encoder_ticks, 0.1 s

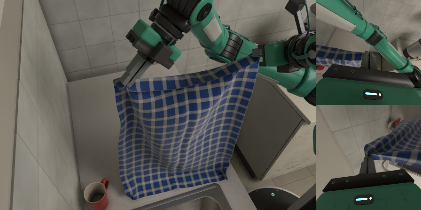R joints 110 29 -58 65 70 -91 118, 769 -237 589, 71 16 -69, -70 -1 -72, 2. L joints 123 5 -71 82 122 -59 0, 431 -240 586, 1 -80 -60, -100 0 0, 3. Torso joints 693. Camera 835 175 973, -21 -63 -75, -95 31 1
3299,2375,1387,2783,2843,1009,3388,2,3442,2103,1235,2986,3434,1375,2043,3,693

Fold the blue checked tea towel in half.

3243,2441,1412,2833,2869,1037,3361,1,3407,2079,1205,3024,3375,1472,2075,6,693
